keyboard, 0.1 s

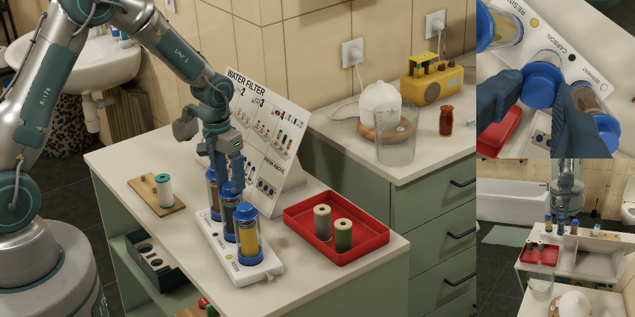R -121 876 1405, 0 100 0, -72 0 70, 37. Base. Camera 1838, -5 50 86, 100 10 0

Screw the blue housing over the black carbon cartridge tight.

> d2 w1 e5 x10
